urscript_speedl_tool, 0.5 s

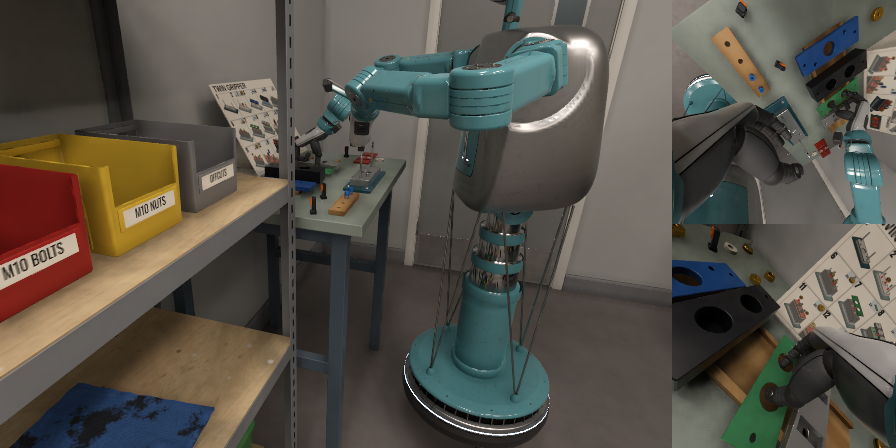R -85 343 1312, 0 100 0, -99 0 17, 23, tips 15 20 124, 15 73 126, 6 43 75. L 64 169 1093, 8 0 100, 0 -100 0, 40, tips 15 -19 124, 24 -74 125, 6 -74 125. Base. Camera 1210, 1 37 93, 100 -3 0

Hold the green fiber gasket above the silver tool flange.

speedl(in_tool([0.000, 0.000, 0.000, 0.00, 0.00, 0.00]), a=5) # right
rq_move(228) # right
set_thumb([0.000, 0.020, -0.003]) # right
set_index([0.002, -0.023, -0.003]) # right
set_middle([0.000, 0.001, -0.003]) # right
speedl(in_tool([0.001, -0.001, 0.000, 0.00, 0.00, 0.00]), a=5) # left
rq_move(149) # left
set_thumb([0.000, 0.000, 0.000]) # left
set_index([0.000, 0.000, 0.000]) # left
set_middle([0.000, 0.000, 0.000]) # left
set_base([0.000, 0.000, 0.000])
